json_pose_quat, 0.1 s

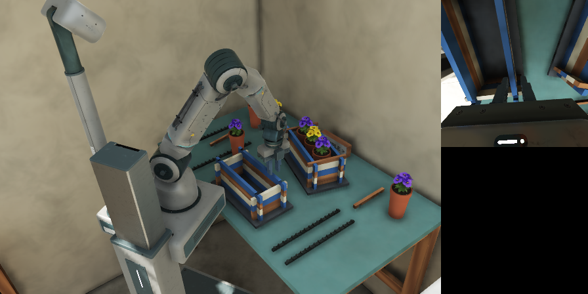R 341 -245 933, 0 1 -100, 84 -54 0, 24. Base. Camera -757 -704 1913, 69 43 -59, 47 -88 -9
{"arm": {"position": [0.341, -0.245, 0.933], "rotation": [0.002, -0.879, -0.477, -0.001], "gripper": 0.024}, "base": [0.000, 0.000, 0.000]}

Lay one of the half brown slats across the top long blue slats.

{"arm": {"position": [0.354, -0.278, 0.944], "rotation": [0.002, -0.912, -0.411, -0.002]}}
